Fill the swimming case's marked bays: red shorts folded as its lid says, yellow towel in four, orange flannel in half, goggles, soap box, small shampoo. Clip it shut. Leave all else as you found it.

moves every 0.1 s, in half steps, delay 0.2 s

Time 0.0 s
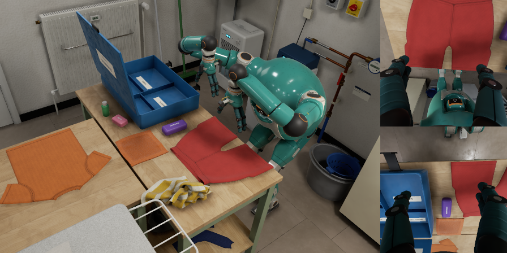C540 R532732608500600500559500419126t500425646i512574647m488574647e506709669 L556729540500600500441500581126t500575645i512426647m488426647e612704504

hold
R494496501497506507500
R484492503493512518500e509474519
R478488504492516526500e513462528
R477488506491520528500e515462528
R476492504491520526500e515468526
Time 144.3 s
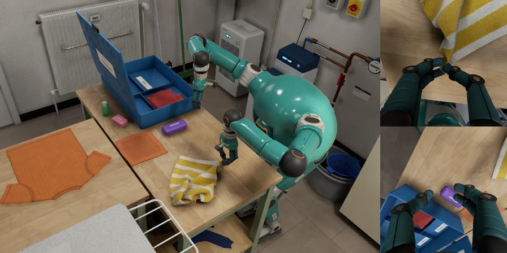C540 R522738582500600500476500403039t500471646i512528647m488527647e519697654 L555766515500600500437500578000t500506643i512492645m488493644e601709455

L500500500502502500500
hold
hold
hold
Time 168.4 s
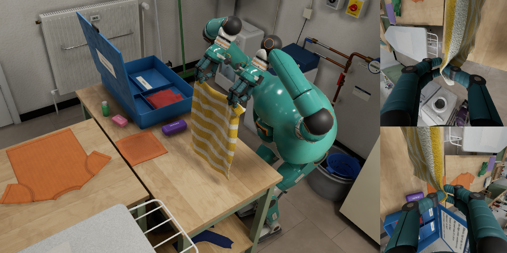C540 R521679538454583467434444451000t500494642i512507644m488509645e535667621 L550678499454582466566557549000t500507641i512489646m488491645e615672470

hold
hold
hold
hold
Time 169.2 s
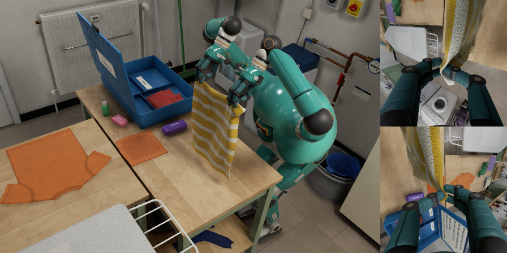C540 R521679538454583467434444451000t500494642i512507644m488509645e535667621 L550678499454582466566557549000t500507641i512489646m488491645e615672470

hold
hold
hold
hold
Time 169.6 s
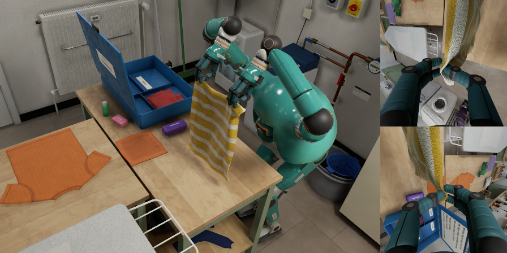C540 R521679538454583467434444451000t500494642i512507644m488509645e535667621 L550678499454582466566557549000t500507641i512489646m488491645e615672470

hold
hold
hold
hold
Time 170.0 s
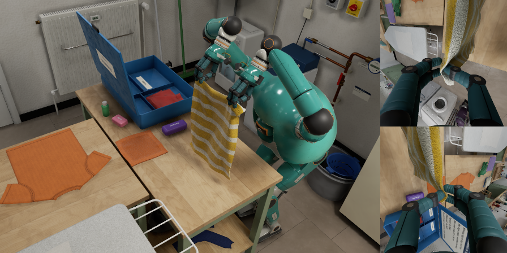C540 R521679538454583467434444451000t500494642i512507644m488509645e535667621 L550678499454582466566557549000t500507641i512489646m488491645e615672470

hold
hold
hold
hold
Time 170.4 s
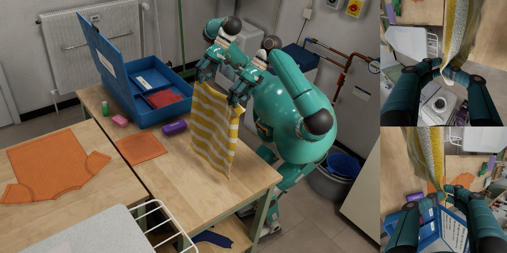C540 R521679538454583467434444451000t500494642i512507644m488509645e535667621 L550678499454582466566557549000t500507641i512489646m488491645e615672470

hold
hold
hold
hold
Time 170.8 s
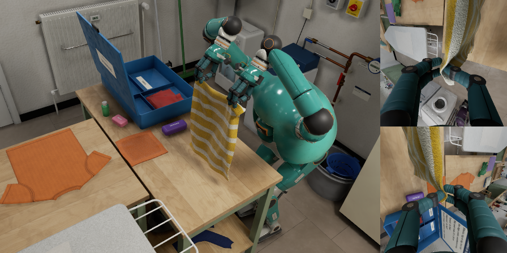C540 R521679538454583467434444451000t500494642i512507644m488509645e535667621 L550678499454582466566557549000t500507641i512489646m488491645e615672470

hold
hold
hold
R513514518502502498500 L515514514503500495500
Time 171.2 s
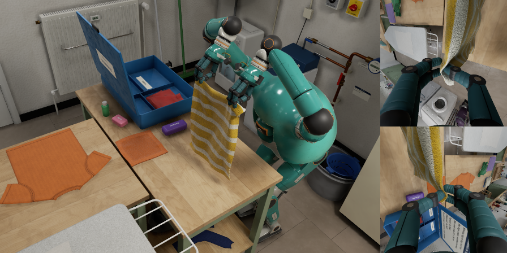C540 R521679538454583467434444451000t500494642i512507644m488509645e535667621 L550678499454582466566557549000t500507641i512489646m488491645e615672470

R529528535505502493500 L529532527505500493500
R534532543504500491500 L535538534506500491500
R536530540504500491500 L535536534506502491500
R542524539 L541528535505502493500e514496497
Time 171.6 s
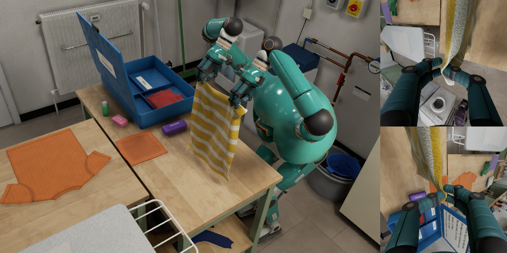C540 R526683544457585469431447450000t500494642i512507644m488509645e534668626 L555684504458585469568553550000t500507641i512489646m488491644e616672469

R552518539 L552522537
R560512542e498502521 L556516541m500520490
R554512539e497504515 L549516536
R521518516 L519518513
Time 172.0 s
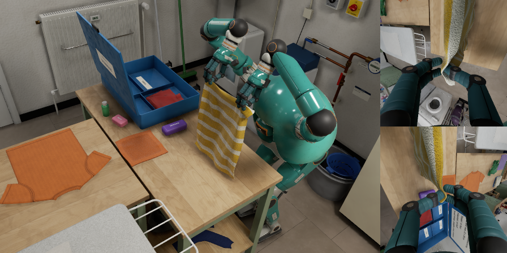C540 R535687551459586470430449450000t500494642i512507644m488508645e533669632 L564688510460587470570550551000t500507641i512489646m488491644e619671469

R486520492 L488520490
R470524479 L472522479
R468524479502500498500 L470524479
R470522479503500495500 L470520479504500497500
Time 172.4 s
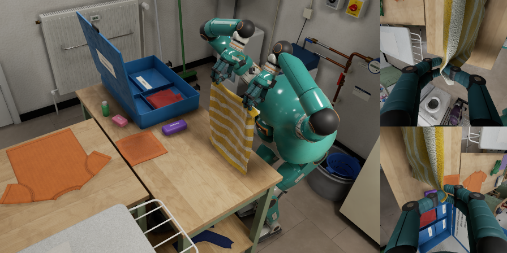C540 R538691553459586470430449450000t500494642i512507644m488508645e531671632 L566692512460587471570550551000t500507641i512489646m488491644e619673467

R469518475505500493500 L469518477505500493500
R466518472507500493500 L467518475506500491500
R464518472507500493500 L467518475506500491500
R465518474505500493500 L465516476505500493500t500477486
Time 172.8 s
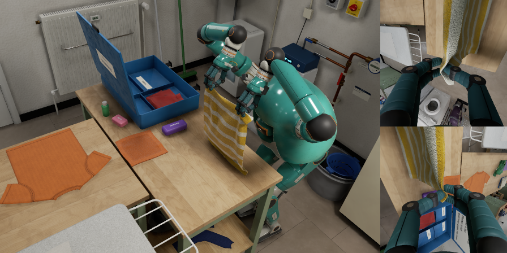C540 R531695548462589473428454448000t500494642i512507644m488508645e528674627 L560697507463589473572546552000t500507642i512489646m488491644e616676465

R465516476505500493500 L465516476505500493500
R465514478506500491500 L465516476507500493500
R465516476506500491500e496508476 L465518476507500493500
R465524474506500491500e495510474 L465524474506500491500
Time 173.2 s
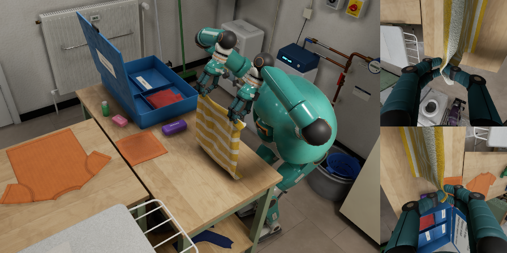C540 R523700543469592478425462446000t500494642i512507644m488508645e526677622 L552701502469592477575538554000t500507642i512489646m488491644e613680464

R465530474506498491500e495514472 L465528474506500491500
R461536475506500491500t500523486e495514474 L463532474506500491500
R461538475506500491500e495516472 L460534473506500491500
R463536474506500491500e496518466 L460536473508500490500
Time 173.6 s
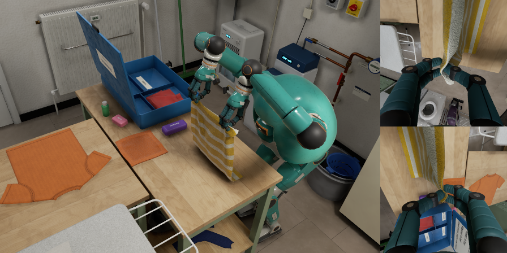C540 R516705538475595482423469444000t500494642i512507644m488508645e525680616 L545706497475595482577531556000t500507642i512489646m488492644e609683463

R463534474506500491500i500480490 L460534473508500490500
R462530470506500491500 L460532473506500491500
R462530470507500493500 L462532472506500491500
R464534472505500495500t500523485 L467534474
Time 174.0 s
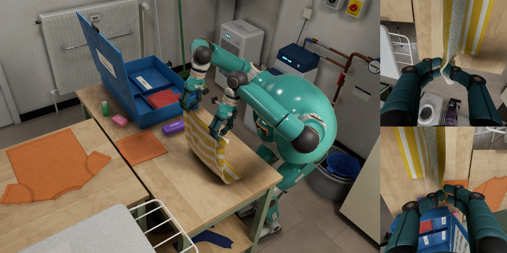C540 R508712532482598487421478443000t500494642i512507644m488508645e525684607 L537713491483598487579521558000t500507642i512490646m488492644e604688463

R469536475 L469534473502500498500
R472536479502500498500 L469534477
R472532479 L470536479502500500500
R472532479 L472536479
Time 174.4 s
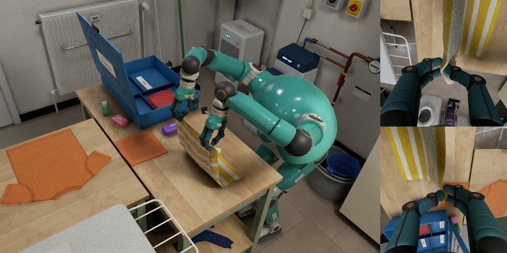C540 R501720526486599490420483442000t500494642i512507644m488508645e525689600 L529721485487599490579517558000t500508642i512490646m488492644e600692463

R472532479500500500500 L471532477502500498500e486512503
R470534479 L469532477t500476485e487510504
R468536479502500500500 L470534479
R467534477 L470536479
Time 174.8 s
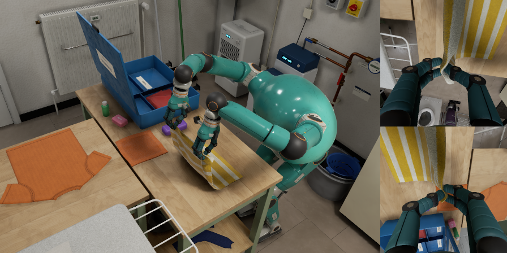C540 R494728521487599491420484442000t500494642i512507644m488508645e526693593 L522729480488599491580515559000t500508642i512490646m488492644e597695463

R471530477500500498500 L472532479502500500500
R481518487 L483518487
R493506495500500500500
R500498500 L500498500
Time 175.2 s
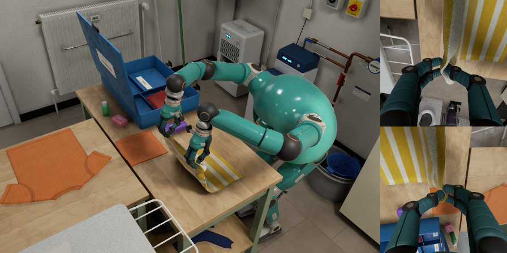C540 R488734517489599491420486442000t500494642i512507644m488508645e528698585 L517736476489599492580514559000t500508642i512490646m488492644e593698464

L500498500
hold
hold
hold
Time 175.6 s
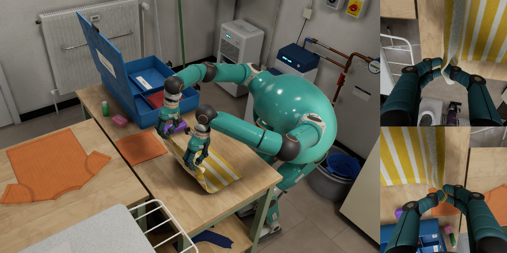C540 R488734517488599492420486442000t500494642i512507644m488508645e529698585 L517735476489599492580514559000t500508642i512490646m488492644e593698464

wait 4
L500500500500500498500
hold
hold
hold
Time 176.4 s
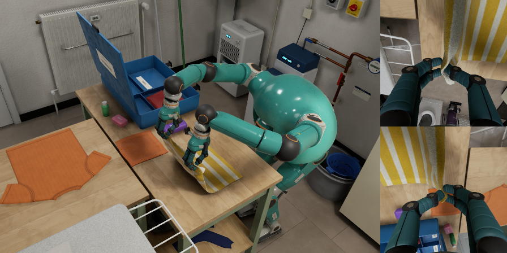C540 R488734517488599491420486442000t500494642i512507644m488508645e529698585 L517735476489599492580514559000t500508642i512490646m488492644e593698464

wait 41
R512506510502500500500 L514504512
R524510522502500498500 L529510523502502498500
R530512529502500498500e469494554 L536512532
R529512527502500498500e478490547 L539512534502500498500
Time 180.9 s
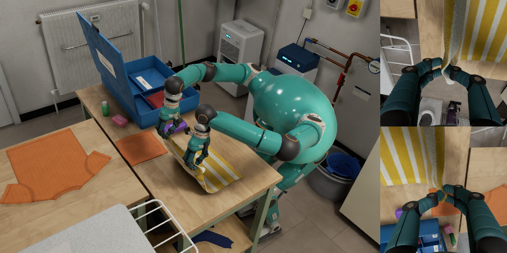C540 R489735519488599492420486442000t500494642i512507644m488508645e526698590 L519736478489599492580513558000t500508642i512490646m488492644e595698463

R529512527501500496500 L538512532501500496500
R531514527503500495500 L538512530
R532524529 L536520530503500495500
R532532531501500496500 L536528528
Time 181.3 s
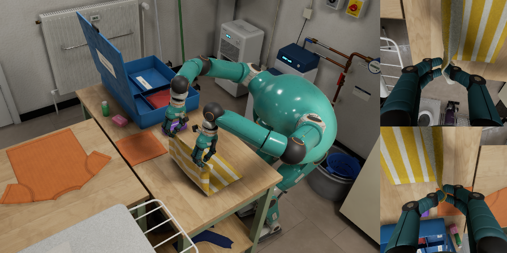C540 R496737525490599493420488442000t500494642i512507644m488508645e521697599 L527739485491599493581511558000t500508642i512490646m488492644e599698460

R534534532501500496500 L536534528504500497500e518502489
R536534532 L536534530502500498500e516504489
R538534530504500497500 L538534532501500496500e512508490
R536534530503500495500 L536536532503500495500e510510490
